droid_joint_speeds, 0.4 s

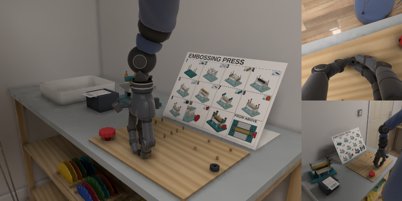R joints 78 63 -124 114 -50 -22 61, 498 -427 31, -1 0 -100, 27 96 0, 15, tips 0 -19 176, 15 20 178, -15 18 178. Torso joints 929. Base. Camera 107 -975 389, 58 76 -29, 79 -61 0

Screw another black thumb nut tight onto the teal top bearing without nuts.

[0.09, 0.05, 0.04, 0.10, -0.13, 0.02, -0.04, 1.00, 0.000, 0.000, 0.000, 0.000, 0.000, 0.000, 0.000, 0.000, 0.000, 0.000, 0.000, 0.000, 0.000]
